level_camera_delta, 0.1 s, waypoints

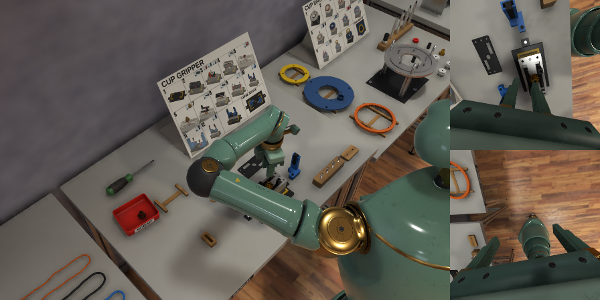R 756 951 879, 0 100 0, 82 0 -57, 110. L 130 1048 810, 0 100 -1, 30 -1 -96, 26. Base. Camera 1184, 0 76 65, 100 0 0

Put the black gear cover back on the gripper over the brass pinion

R500501502500500500500 L486497554501475500500 B500500501
